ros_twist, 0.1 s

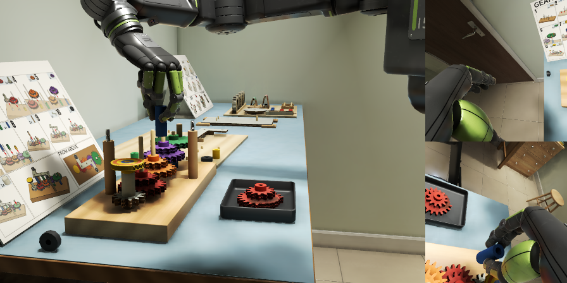R 480 -238 1003, 0 1 -100, -59 81 1, 12, tips 15 33 124, 24 60 126, 6 60 125, -10 43 56, -22 41 51. L 425 -45 1273, 0 0 -100, -100 0 0, 96, tips 15 12 123, 21 -106 124, 4 -106 125, -13 -107 122, -28 -104 102. Base. Camera 665 493 1108, -35 -91 -20, -93 36 0

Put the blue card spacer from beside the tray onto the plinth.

right_twist: {linear: {x: 0.087, y: -0.082, z: 0.041}, angular: {x: 0.00, y: 0.00, z: 0.00}}
right_gripper: {position: 0.000}
right_thumb: {thumb_x: 0.000, thumb_y: 0.000, thumb_z: 0.000}
right_index: {index_x: 0.000, index_y: 0.000, index_z: 0.000}
right_middle: {middle_x: 0.000, middle_y: 0.000, middle_z: 0.000}
right_ring: {ring_x: 0.000, ring_y: 0.000, ring_z: 0.000}
right_little: {little_x: 0.000, little_y: 0.000, little_z: 0.000}
left_twist: {linear: {x: 0.000, y: 0.000, z: 0.000}, angular: {x: 0.00, y: 0.00, z: 0.00}}
left_gripper: {position: 0.096}
left_thumb: {thumb_x: 0.000, thumb_y: 0.000, thumb_z: 0.000}
left_index: {index_x: 0.000, index_y: 0.000, index_z: 0.000}
left_middle: {middle_x: 0.000, middle_y: 0.000, middle_z: 0.000}
left_ring: {ring_x: 0.000, ring_y: 0.000, ring_z: 0.000}
left_little: {little_x: 0.000, little_y: 0.000, little_z: 0.000}
cmd_vel: {linear: {x: 0.000, y: 0.000}, angular: {z: 0.00}}
